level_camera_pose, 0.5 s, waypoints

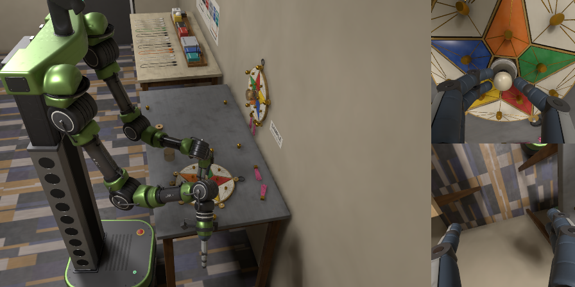R 1 1138 766, 0 100 0, -4 0 100, 126, tips 0 -75 146, 12 74 147, -12 74 147. L -5 1251 1237, 0 100 -2, 38 2 92, 31, tips 0 25 145, 12 -23 146, -12 -24 147. Base. Camera 2110, 2 64 77, 100 -4 0
R500784442500600500496500600126t500500500i500500500m500500500 L499813559500600498538502592031t500500500i500500500m500500500 B500500500

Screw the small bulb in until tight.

L499813559499600498536502593022t500495500i500504500m500506499
